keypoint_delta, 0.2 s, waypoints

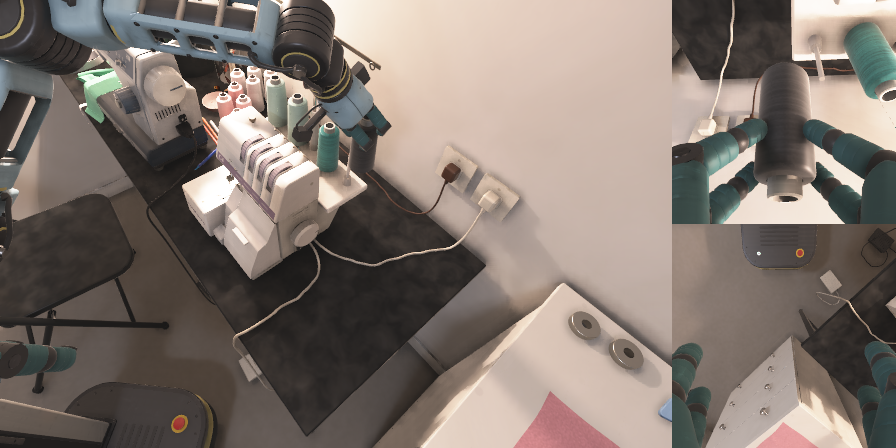R -192 247 -5, 0 100 0, 8 0 100, 112, tips 19 -66 131, 19 66 131, -19 66 131, -19 -66 131. L 73 390 475, 44 84 33, -60 0 80, 24, tips 19 21 130, 19 -19 130, -19 -23 131, -19 24 131. Camera 734, 5 82 58, 100 -7 0

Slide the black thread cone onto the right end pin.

R500500500500500500500500500 L496499517505502485487502509t499494498i501513495m501519493r500481494
